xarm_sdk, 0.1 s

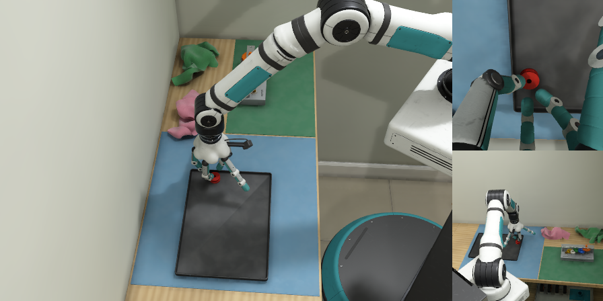R 560 391 48, 0 -1 -100, 35 94 -1, 22, tips 0 -19 146, 113 -37 129, 12 15 147, -11 15 146, -112 -37 130. Camera -72 1106 1307, 40 -49 -78, -80 -60 -3
arm.set_servo_cartesian([559.9, 391.2, 47.6, -179.7, 0.4, 159.7])
arm.set_gripper_position(118)
arm.move_thumb(0.0, -18.7, 146.5)
arm.move_index(113.3, -36.8, 128.7)
arm.move_middle(11.5, 15.2, 146.9)
arm.move_ring(-11.5, 15.2, 146.4)
arm.move_little(-112.0, -36.5, 130.0)

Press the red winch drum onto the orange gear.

arm.set_servo_cartesian([559.8, 391.1, 47.6, -179.9, 0.3, 159.9])
arm.set_gripper_position(117)
arm.move_thumb(0.0, -18.1, 146.1)
arm.move_index(113.4, -37.0, 128.6)
arm.move_middle(11.9, 15.3, 146.3)
arm.move_ring(-10.9, 15.0, 145.9)
arm.move_little(-113.3, -36.6, 128.6)
